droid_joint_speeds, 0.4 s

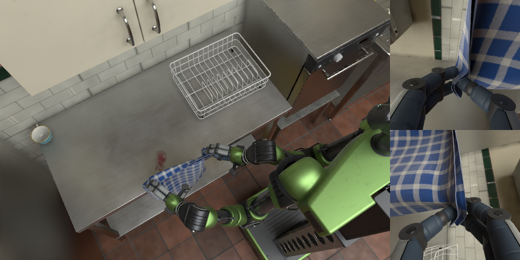R joints -70 28 115 -13 -105 22, 374 349 1169, 70 68 -21, 22 6 97, 0, tips 0 -4 145, 12 7 147, -12 3 147. L joints 74 8 137 38 -106 -28, 373 612 1169, 93 38 -2, -2 -1 -100, 0, tips 0 9 145, 12 -4 147, -12 -4 146. Torso joints 608. Camera 12 596 2360, 36 -19 -91, -51 -86 -3

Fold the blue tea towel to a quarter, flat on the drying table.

[0.09, 0.05, -0.18, -0.02, 0.06, 0.08, 1.00, 0.000, 0.000, 0.000, 0.000, 0.000, 0.000, 0.000, 0.000, 0.000, -0.21, 0.05, -0.10, -0.19, 0.03, 0.04, 1.00, 0.000, 0.000, 0.000, 0.000, 0.000, 0.000, 0.000, 0.000, 0.000, 0.000]
